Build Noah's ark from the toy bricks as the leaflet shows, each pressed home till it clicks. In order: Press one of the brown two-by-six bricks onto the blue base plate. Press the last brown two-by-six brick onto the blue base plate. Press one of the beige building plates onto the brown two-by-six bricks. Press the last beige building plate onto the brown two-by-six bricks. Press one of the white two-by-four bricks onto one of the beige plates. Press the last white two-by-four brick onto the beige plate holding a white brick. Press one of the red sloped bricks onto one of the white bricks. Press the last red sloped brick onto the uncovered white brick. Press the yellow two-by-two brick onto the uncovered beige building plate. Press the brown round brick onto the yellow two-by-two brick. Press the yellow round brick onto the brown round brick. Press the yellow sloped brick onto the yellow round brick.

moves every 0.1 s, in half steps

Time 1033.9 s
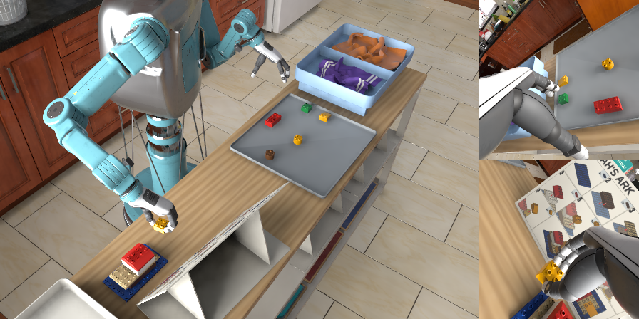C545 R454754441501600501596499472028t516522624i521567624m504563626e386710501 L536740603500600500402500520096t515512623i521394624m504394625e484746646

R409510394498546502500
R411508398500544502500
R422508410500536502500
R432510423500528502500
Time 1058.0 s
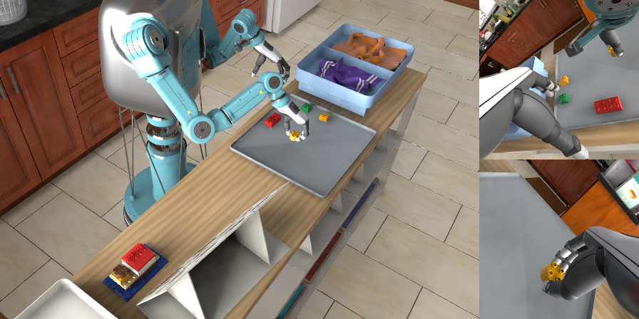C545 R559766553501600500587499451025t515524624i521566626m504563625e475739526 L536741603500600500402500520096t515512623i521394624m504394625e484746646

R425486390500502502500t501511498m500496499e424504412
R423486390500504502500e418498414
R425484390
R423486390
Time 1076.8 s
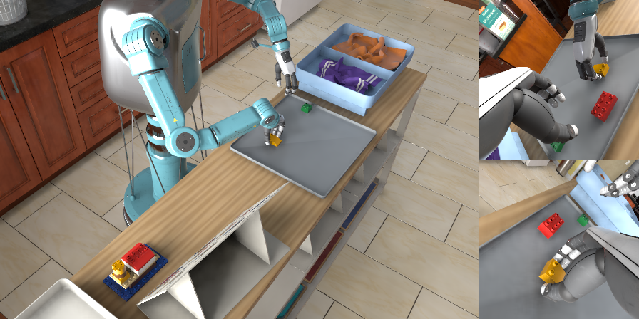C545 R540777561500600500554500584038t515520625i521573625m504573625e466733505 L550749599501600500450500587044t515483625i522423626m504423626e524707691

Rt500505500i500496500m500495500
Rt500504500i500496500m500495500
Rt500505500i500496500m500495500
Rt500500499i500496500m500499500
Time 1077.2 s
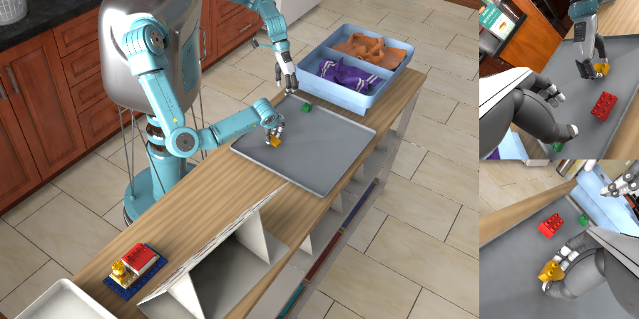C545 R540777561500600500554500584029t515524625i521569625m504568626e466733505 L550749599501600500450500587044t515483625i522423626m504423626e524707691

Rt500501499i499500500m500499499
Rt500506499i500498500m500498499
Rt501511498i500497499m500497499
Rt501512498i500494499m500496499
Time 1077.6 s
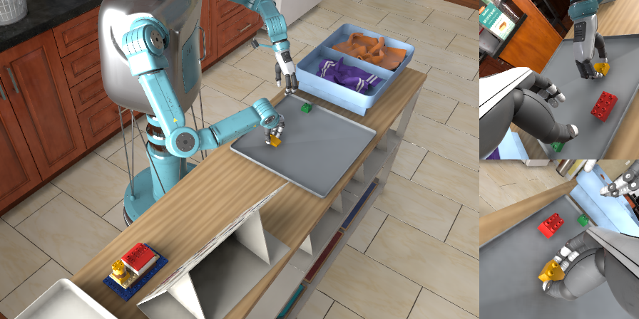C545 R540777561500600500554500584028t515525624i521569625m504568625e466733505 L550749599501600500450500587044t515483625i522423626m504423626e524707691

hold
Rt500510498m500495499
hold
Ri500494498
hold
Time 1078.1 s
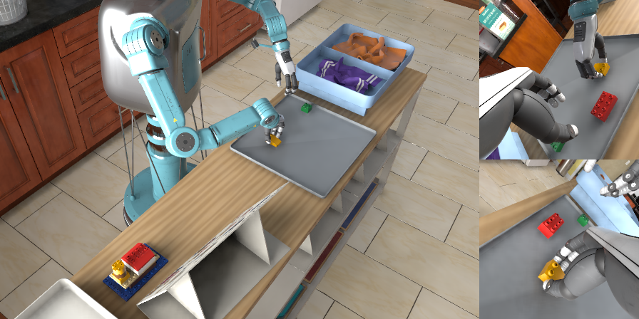C545 R540777561500600500554500584027t515526624i521568625m504567626e466733505 L550749599501600500450500587044t515483625i522423626m504423626e524707691

hold
R500492500
R500480500
R498458494
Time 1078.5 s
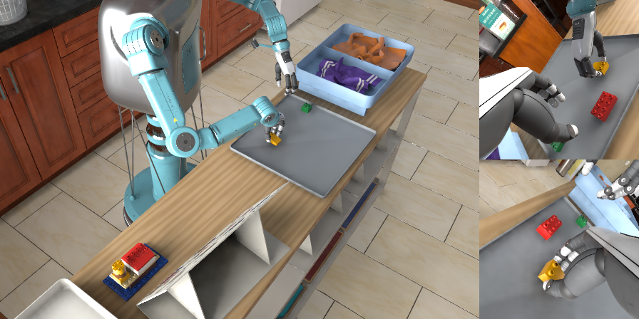C545 R540775561500600500554500584027t515526624i521568625m504567626e467733505 L550750599501600500450500587044t515483625i522423626m504423626e524707691

R489444483
R468446456
R444460427500502500500
R429468403
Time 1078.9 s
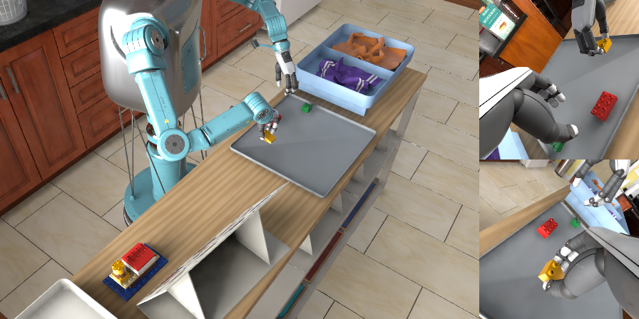C545 R531764549501600500555500583027t515526624i521568625m504567626e461728496 L550750599501600500450500587044t515483625i522423626m504423626e524707692

R423472394502506502500e402450425
R421474392502516502500e390436427
R423476394500526502500e387418431
R436478409500528502500
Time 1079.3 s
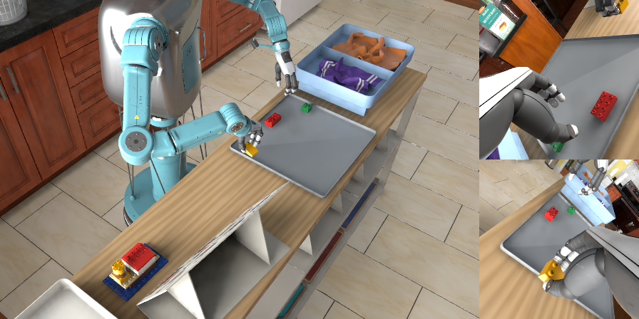C545 R517759530500600500564500577027t515526624i521568625m504567626e439715480 L550750599501600500450500587044t515483625i522423626m504423626e524707692

R448482426500526500500 L500500500
R453486434500524500500e440372459
R459490444498518502500e484328459
R472492463500512502500e535308470
